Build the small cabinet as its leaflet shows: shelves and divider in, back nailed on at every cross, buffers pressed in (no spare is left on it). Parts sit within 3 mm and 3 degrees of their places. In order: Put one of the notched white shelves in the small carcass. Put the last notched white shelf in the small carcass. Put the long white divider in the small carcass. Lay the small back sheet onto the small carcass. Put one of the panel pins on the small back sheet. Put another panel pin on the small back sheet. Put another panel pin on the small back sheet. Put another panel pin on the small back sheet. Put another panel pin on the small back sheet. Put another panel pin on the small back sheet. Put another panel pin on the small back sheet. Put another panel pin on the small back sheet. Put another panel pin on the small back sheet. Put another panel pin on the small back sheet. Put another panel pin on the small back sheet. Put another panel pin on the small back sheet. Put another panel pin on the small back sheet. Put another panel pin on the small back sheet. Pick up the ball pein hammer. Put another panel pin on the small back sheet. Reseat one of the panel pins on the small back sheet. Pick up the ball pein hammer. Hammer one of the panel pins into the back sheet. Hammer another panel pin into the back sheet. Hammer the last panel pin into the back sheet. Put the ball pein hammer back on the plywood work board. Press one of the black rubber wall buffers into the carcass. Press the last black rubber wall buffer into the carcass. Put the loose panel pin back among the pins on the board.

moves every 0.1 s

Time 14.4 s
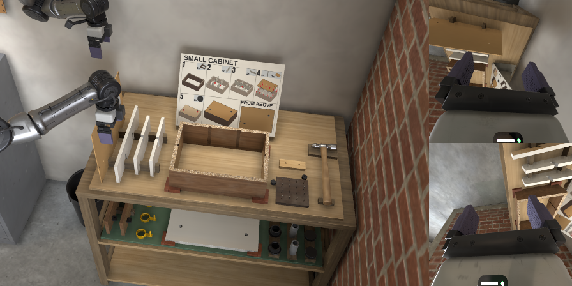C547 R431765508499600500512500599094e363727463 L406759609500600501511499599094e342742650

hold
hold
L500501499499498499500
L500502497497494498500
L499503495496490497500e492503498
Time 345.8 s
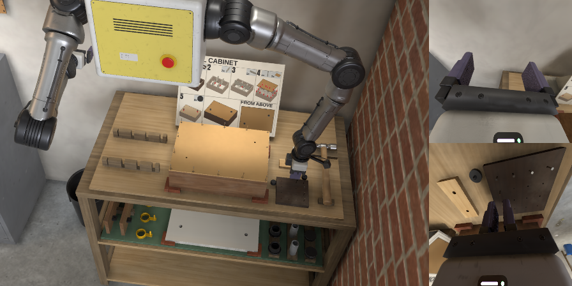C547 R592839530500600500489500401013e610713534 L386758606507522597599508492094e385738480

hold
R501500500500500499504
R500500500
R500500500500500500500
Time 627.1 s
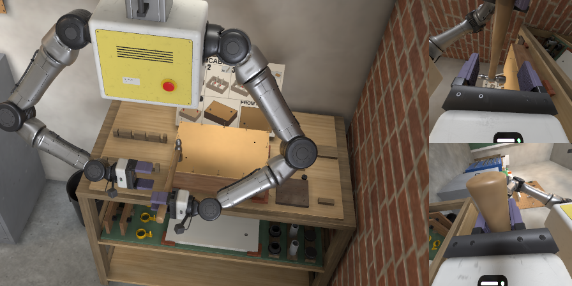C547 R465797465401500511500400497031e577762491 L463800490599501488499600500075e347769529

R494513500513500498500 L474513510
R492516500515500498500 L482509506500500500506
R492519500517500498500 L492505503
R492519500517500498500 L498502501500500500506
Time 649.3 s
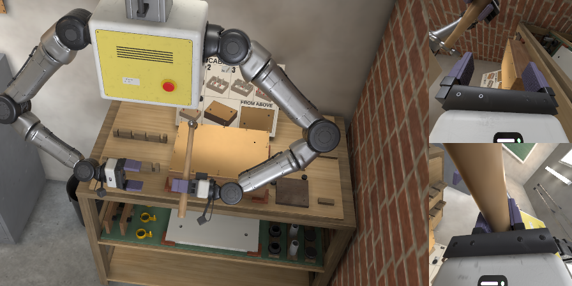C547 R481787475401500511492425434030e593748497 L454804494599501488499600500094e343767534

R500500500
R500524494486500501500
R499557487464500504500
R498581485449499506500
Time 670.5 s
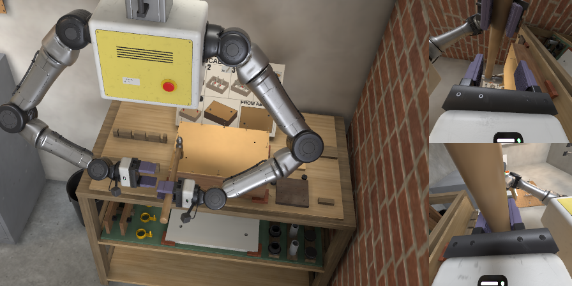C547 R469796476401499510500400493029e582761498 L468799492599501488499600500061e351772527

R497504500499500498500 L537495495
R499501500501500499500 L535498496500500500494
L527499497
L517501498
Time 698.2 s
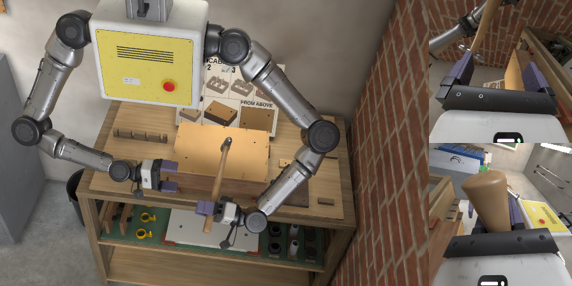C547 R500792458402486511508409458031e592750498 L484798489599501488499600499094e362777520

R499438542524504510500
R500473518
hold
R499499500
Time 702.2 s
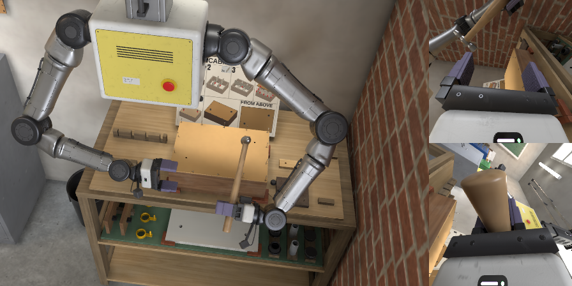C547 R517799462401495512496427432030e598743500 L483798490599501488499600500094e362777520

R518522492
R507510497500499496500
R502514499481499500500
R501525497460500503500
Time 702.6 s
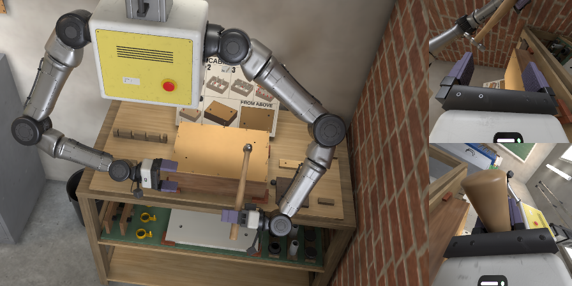C547 R521805460401501511493421439030e597744500 L484798490599501488499600500094e362777520

R502533496447500505500
R502530496452500505500
R503506496493500500500
R503478497531500495500e512483499
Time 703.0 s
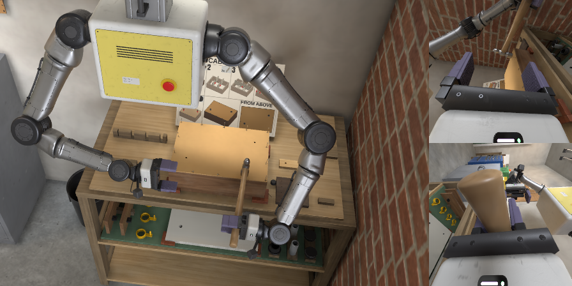C547 R521814458401501511497402480031e591753500 L483798490599501488499600500094e362777520

R499449504551499494500
R494435512552499494500
R495454512534500496500
R498482506
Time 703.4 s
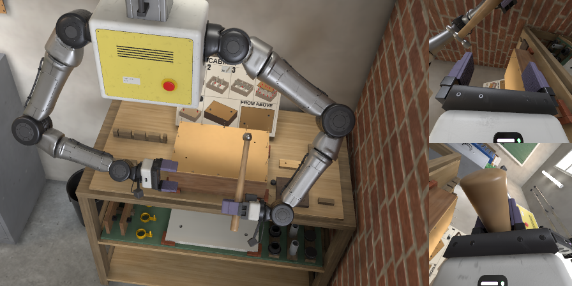C547 R520794462401502511491430430030e601737502 L484798490599501488499600500094e362777520

hold
R499499500502500500500
hold
hold
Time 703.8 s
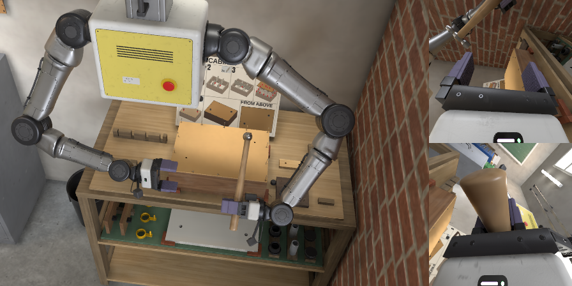C547 R520794462401501511492429430030e602737502 L483798490599501488499600500094e362777520

R502525497480500502500
R503552493458500504500
R503569492444500506500
R503561492452499504500
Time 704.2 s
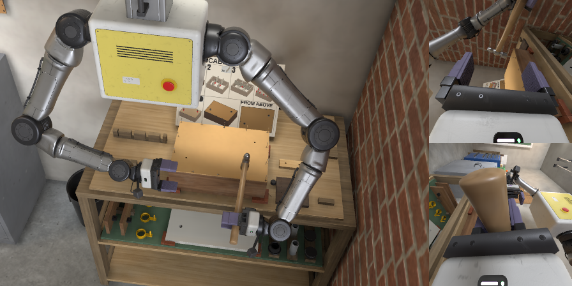C547 R521814459401499511499401485031e593750501 L483798490599501488499600500094e362777520

R505514492492499499500
R505458494530501497500
R501405505548504508500
R495382518549505519500
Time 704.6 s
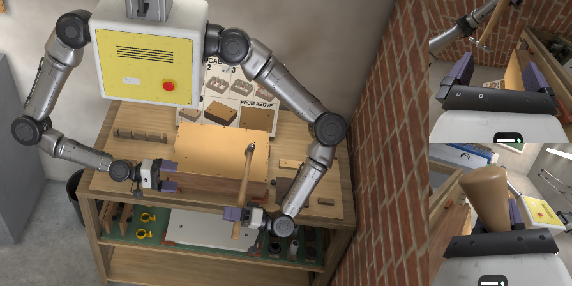C547 R522793459401489512503416446031e597744500 L484798489599501488499600500094e362777520

R494416518532504517500
R498465509513502508500
hold
hold
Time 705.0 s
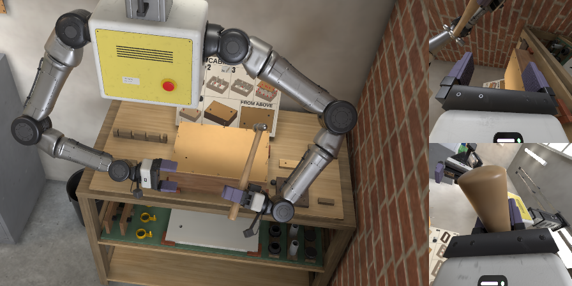C547 R521778463404475511511428432030e603735504 L483798490599501488499600500094e362777520

R502544496482496492500e489523498
R504590492462494485500
R502620490449495481500
R500611490454498481500
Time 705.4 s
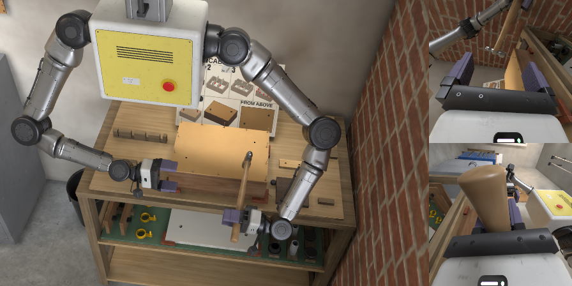C547 R522808460401494512502403474030e594750501 L483798490599501488499600500094e362777520

R503534491490500492500
R507441491528500506500
R506391505545502516500
R499388522548505517500
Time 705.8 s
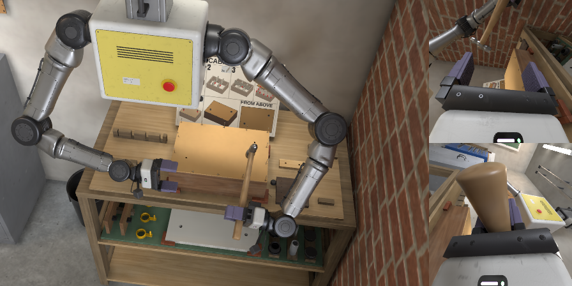C547 R523793460402486511507414449030e597744501 L484798489599501488499600500094e362777520

R494426524534506512500
R496467512515503506500
hold
hold
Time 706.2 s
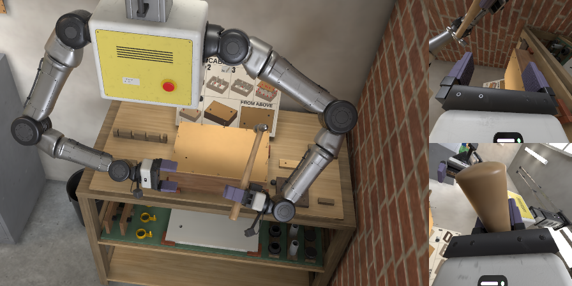C547 R522779464404475511511426433030e604735504 L483798490599501488499600500094e362777520

R500544496483497492500e488522497
R500589491463494485500
R499616489451494482500
R499611489454497481500
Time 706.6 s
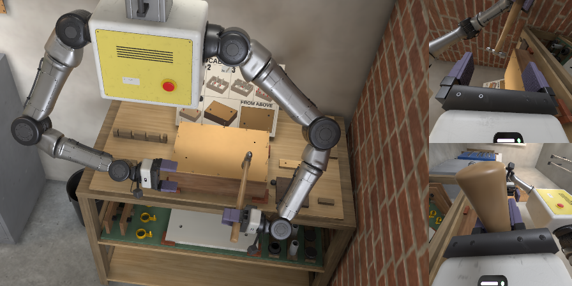C547 R522814461401498512500401484031e594750502 L483798490599501488499600500094e362777520

R504539490487499491500
R507446490524500506500
R506391505545502515500
R500385524551506517500
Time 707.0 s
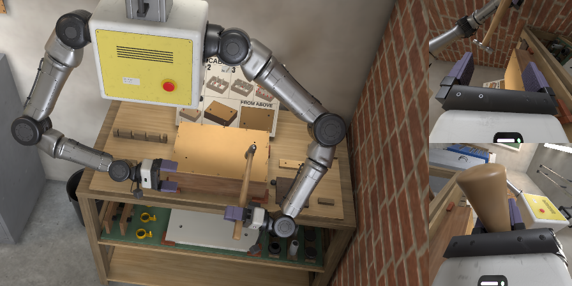C547 R523794460402486511506413451030e597745501 L484798489599501488499600500094e362777520

R495421527537506512500
R496464514e511485510
R499492503503501503500
R500499500
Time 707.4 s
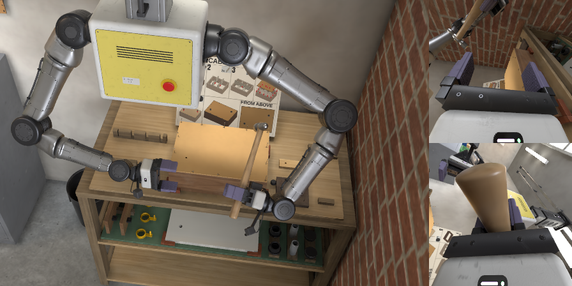C547 R522780466404475511511426433030e604735506 L483798490599501488499600500094e362777520

R500500500503500499500
hold
hold
R500544493482497492500
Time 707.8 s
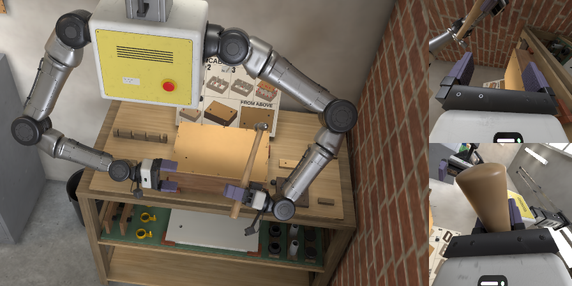C547 R522781466404476511511426434030e604735506 L484798490599501488499600500094e362777520

R501589487462494485500
R499615485451495482500
R498612486454497481500
R501545486485499490500
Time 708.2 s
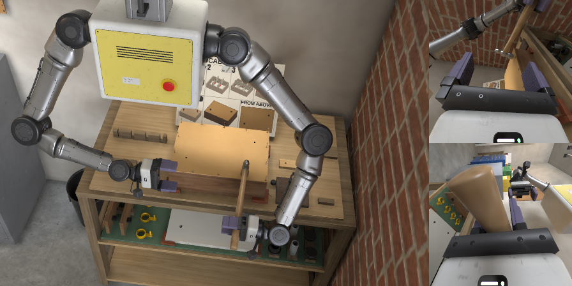C547 R522820461401501512497401488034e589755500 L483798490599501488499600500094e362777520

R505452486523500504500
R506392500544501515500
R501382523551505518500e545443521
R496416529538506513500
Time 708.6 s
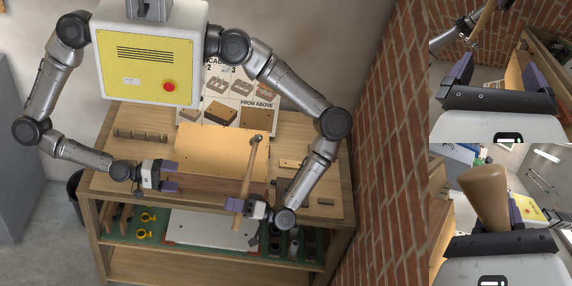C547 R523790461402484511508417444030e600740503 L484798489599501488499600500094e362777520

R496460517518504507500
hold
R500499499501500501500
R500500500
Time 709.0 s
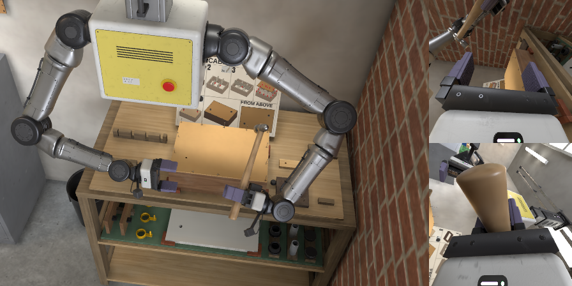C547 R522781465404475511511427433030e603736505 L483798490599501488499600500094e362777520

R500501501
R500531495489498494500
R500575487469495487500
R499606485455495483500
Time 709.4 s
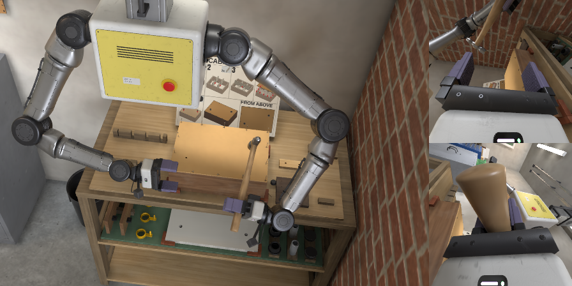C547 R522800462401488512506409460030e599743503 L484798490599501488499600500094e362777520

R498614486452497481500
R501570487473499486500
R505478485514499500500
R506405494536500513500
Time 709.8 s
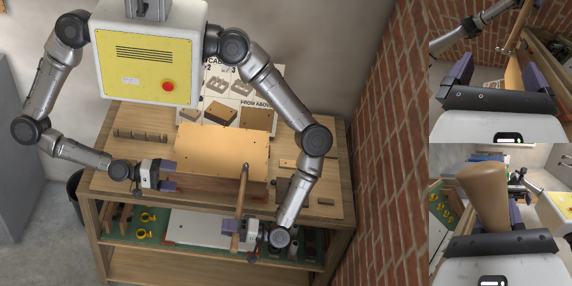C547 R522812457401498511499404472031e589754498 L483798490599501488499600500094e362777520

R502380517548504518500e547443519
R497403530543506515500
R496448522524504509500
R498483507
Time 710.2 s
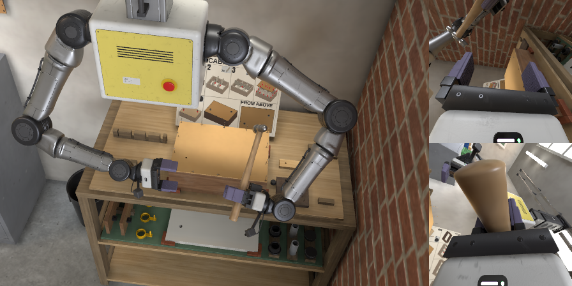C547 R522781465403477510510428432030e604736505 L484798490599501488499600500094e362777520

hold
hold
R502545495483497492500
R503590489462494485500
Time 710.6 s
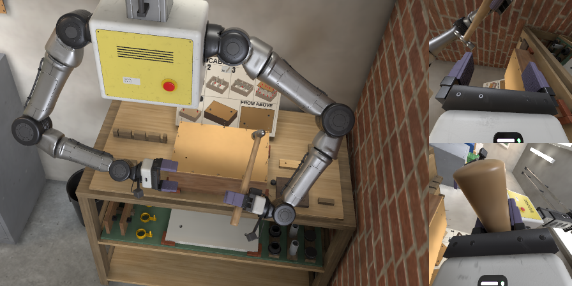C547 R523792463402483512508415447030e602738504 L484798490599501488499600500094e362777520

R500616487450495482500
R498611488454498481500
R501539487488500491500
R504446485525500505500
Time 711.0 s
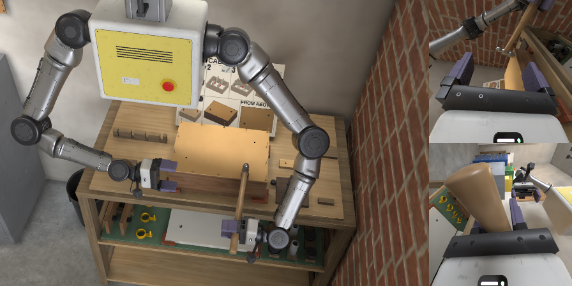C547 R522819458401502512496402481030e587757499 L483798490599501488499600500094e362777520

R505392501543501515500
R502386526547504517500e545444523
R497416534536505513500
R497457520518503507500
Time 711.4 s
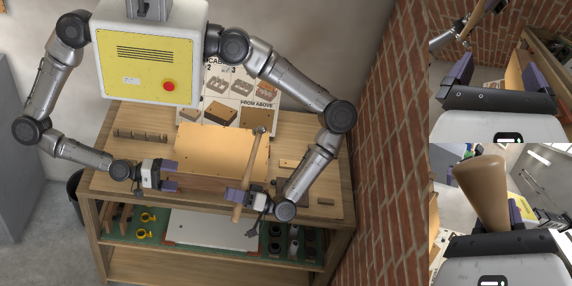C547 R522781466403477510510426433030e603736505 L484798490599501488499600500094e362777520

hold
hold
R500507499498500498500
R500543494482497492500
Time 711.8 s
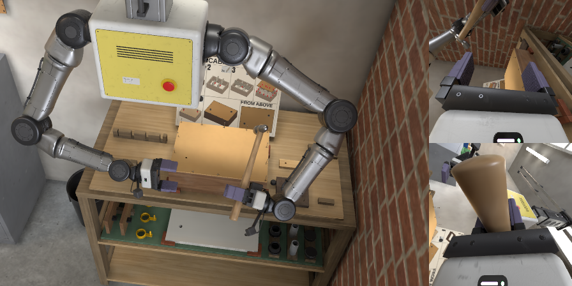C547 R523782466403477511511423437030e604735505 L484798490599501488499600500094e362777520

R500584488464494485500
R498609484454495482500
R498611484455498481500
R502545483485500490500
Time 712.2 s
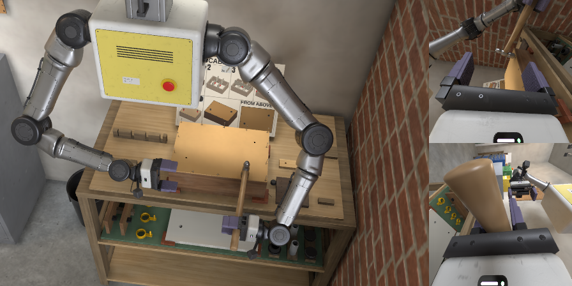C547 R522819461401501512497401489033e589755500 L483798490599501488499600500094e362777520

R506453483522500504500
R508396499542501514500
R502387526549504517500e545445523
R496415536540505513500
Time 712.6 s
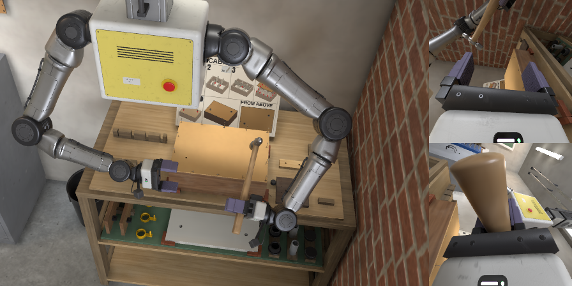C547 R523786463402481511509420441030e600741502 L484798489599501488499600500094e362777520

R496455523522504508500 L499500501500500500500
L499500499
hold
hold
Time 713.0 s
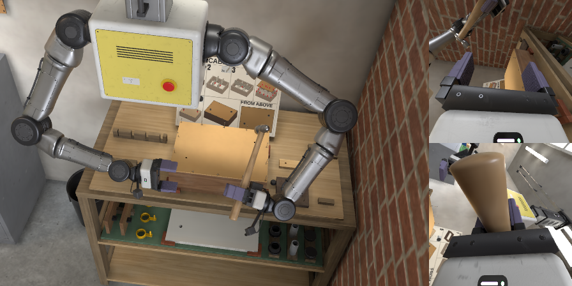C547 R522780466404475512511426434030e604735506 L483798490599501488499600499094e362777520

R500544495482496491500
R500589487462493485500
R498615484451495482500
R498612484454498481500
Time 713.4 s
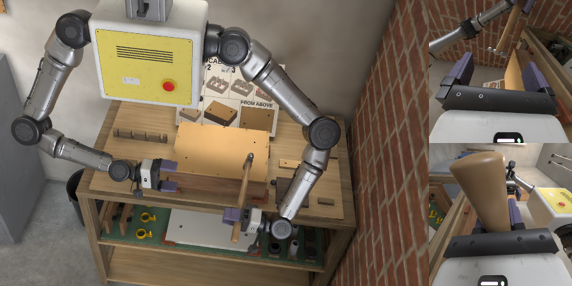C547 R522815462401498512500401485030e594750502 L483798490599501488499600500094e362777520

R503545483485499490500
R507454483522500505500
R507395499542501515500
R501386525548505517500
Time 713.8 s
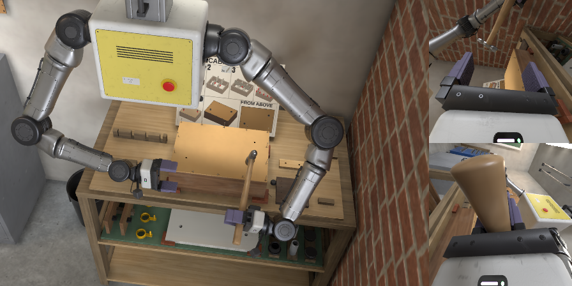C547 R524797459401487511506411455030e595747500 L484798489599501488499600499094e362777520

R496414535538506513500
R496456522520504507500
hold
hold
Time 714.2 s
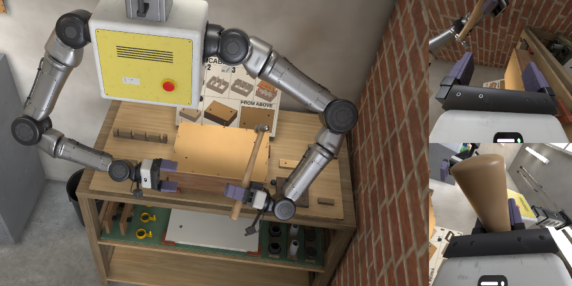C547 R523781467404476511511426434030e604735505 L483798490599501488499600500094e362777520

hold
R498543494483496492500e488524497
R497588487463493485500
R496613484452495483500
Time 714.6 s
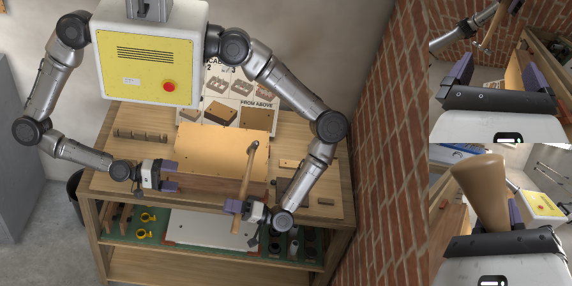C547 R522797464402486512508409458030e598744503 L484798490599501488499600500094e362777520

R498611484455497481500
R503552483482499489500
R507461483520500503500
R507400496541501514500
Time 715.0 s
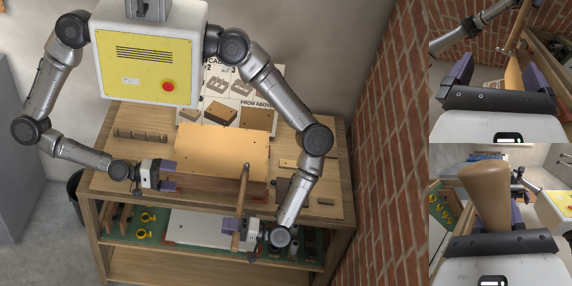C547 R522811457401496512501404472032e589754499 L483798490599501488499600500094e362777520

R502387523548504517500
R497411536540506514500
R496452524522504508500
R499485507507502503500
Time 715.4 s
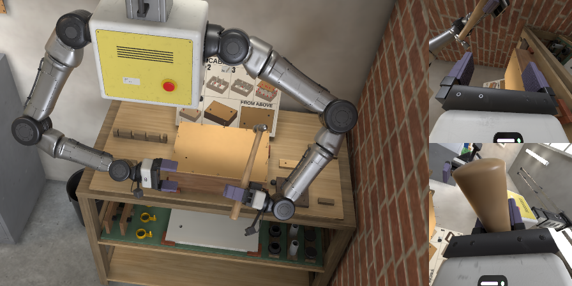C547 R522781467403476510511426434030e604735505 L484798490599501488499600500094e362777520

R500497499
hold
R500519497493498495500
R500561489475495489500e481531494
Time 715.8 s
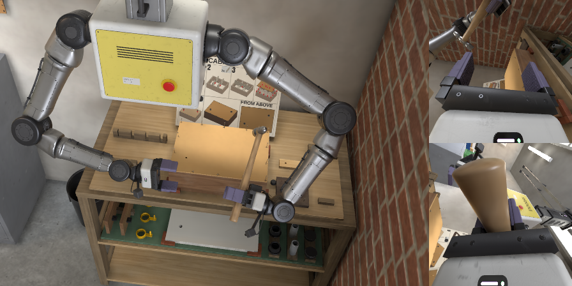C547 R522787466403479512510419442030e603736504 L484798490599501488499600500094e362777520

R498596483459494484500
R497610483455496482500
R499595484462498483500
R504514483499500495500
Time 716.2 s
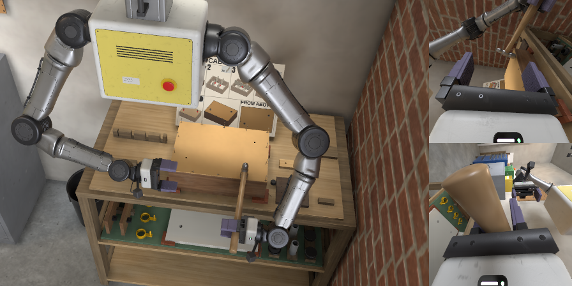C547 R521825459401505512493401490036e587757499 L483798490599501488499600500094e362777520

R507429485527500509500
R506389506542502516500
R500392531545505516500
R495425534534505512500e530462522
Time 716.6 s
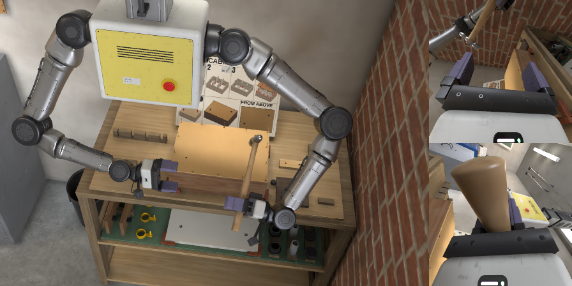C547 R522785464403480511509422439030e600739502 L484798490599501488499600500094e362777520

R497465518516503506500
R499491504
R500498499
R500501500
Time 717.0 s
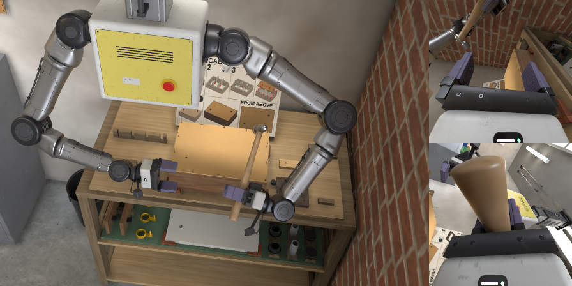C547 R522781466404475511511425435030e604736505 L483798490599501488499600499094e362777520

R501532496490497494500
R502575488470494487500
R501605484456495483500
R499610483454498481500
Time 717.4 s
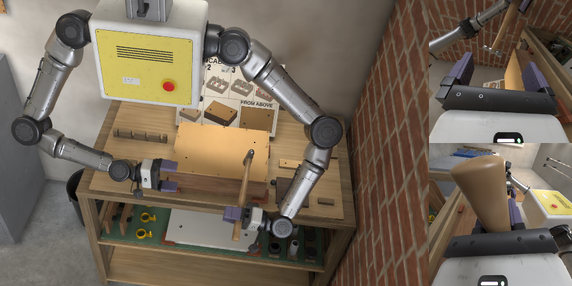C547 R523812461401496512502402479030e595748502 L483798490599501488499600500094e362777520

R500574483471499486500
R504485482511499499500
R508412490532500512500
R506388515542503516500
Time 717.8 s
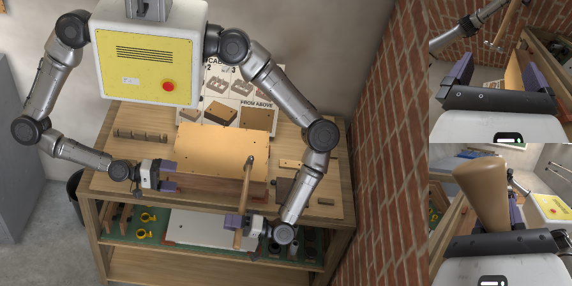C547 R524802457401491511504408460031e593749499 L483798489599501488499600499094e362777520

R500397536541505515500e543447527
R497434533527504511500
R498471515
hold
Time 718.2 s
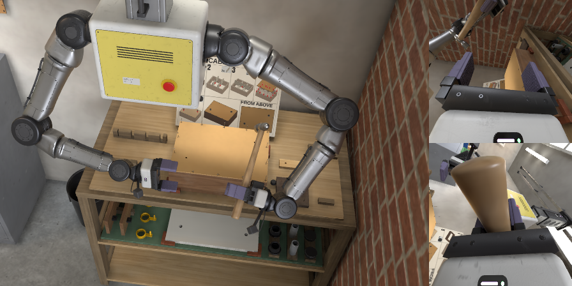C547 R523780467403476511511425435030e605734506 L484798490599501488499600500094e362777520

hold
R499544493483497492500
R498590485463494485500
R495614481453495482500
